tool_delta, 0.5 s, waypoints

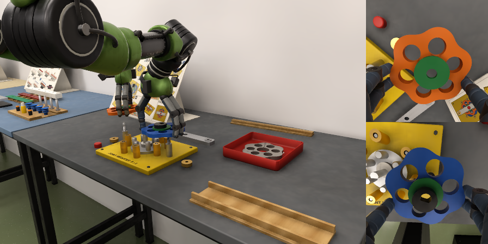R -74 248 781, 0 100 -2, 84 -1 -55, 100, tips 0 -58 146, 12 60 147, -12 59 147. L -207 251 1042, 0 100 0, 3 0 100, 100, tips 0 59 146, 12 -59 146, -12 -57 146. Base. Camera 1202, -1 29 96, 100 4 0

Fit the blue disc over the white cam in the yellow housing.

R528417519501500468485t500517501i500486501m500485501 L500500500500500500485t500481502i500516501m500513501
